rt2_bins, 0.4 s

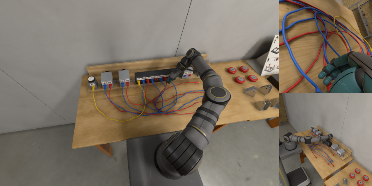R 528 -154 911, 23 -1 -97, -39 91 -10, 24, tips 12 21 104, 20 57 105, 5 57 105. Base. Head -9 55. Camera 11 147 1553, 57 -9 -82, -15 -99 0

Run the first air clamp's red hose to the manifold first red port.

0 108 119 151 129 131 89 185 128 129 128 128 127 129 128 128 128 128 128 128 128 128
